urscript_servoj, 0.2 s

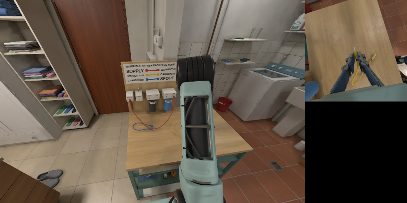R joints 5 35 -17 98 -20 41 85, 520 -270 178, 1 -41 -91, -100 -2 0, 13. Torso joints 430. Base. Head -9 35. Camera 7 122 743, 80 -12 -58, -15 -99 0
servoj([0.0877, 0.6149, -0.2954, 1.7125, -0.3482, 0.7224, 1.4850])
rq_move(230)
set_torso([0.430])
set_base([0.000, 0.000, 0.0000])
set_head([-0.1509, 0.6195])

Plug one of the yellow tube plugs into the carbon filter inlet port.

servoj([0.1032, 0.5724, -0.2641, 1.7382, -0.3722, 0.6887, 1.3810])
rq_move(254)
set_base([0.000, 0.000, -0.0001])
set_head([-0.1505, 0.6181])
